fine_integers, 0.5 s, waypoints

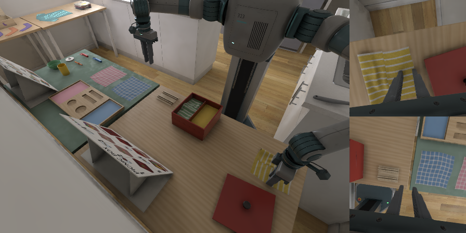R 433 -417 230, 0 0 -100, -1 -100 0, 25. L 580 378 15, 0 0 -100, 100 -2 0, 28. Base. Camera 1027 232 722, -52 -42 -75, -60 80 -3
43286,-41671,22968,31387,-132,-38,2550,57976,37782,1478,22440,21975,-8,2758,0,0,0

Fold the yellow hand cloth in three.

43280,-41669,22968,31393,-130,-37,2550,57953,37736,958,22437,21980,-22,2758,9,1,-1
